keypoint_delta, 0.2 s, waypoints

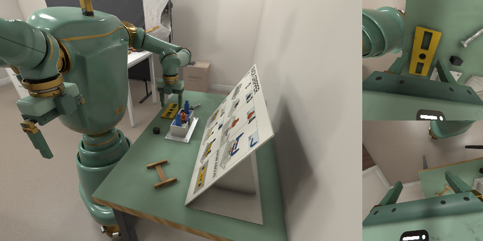R -279 281 361, 0 100 0, 29 0 96, 110. L -48 420 776, 0 100 0, 96 0 -30, 74. Base. Camera 1254, 0 55 84, 100 1 0

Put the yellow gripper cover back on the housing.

R500500500 L499515501501500499501501499 B500500500
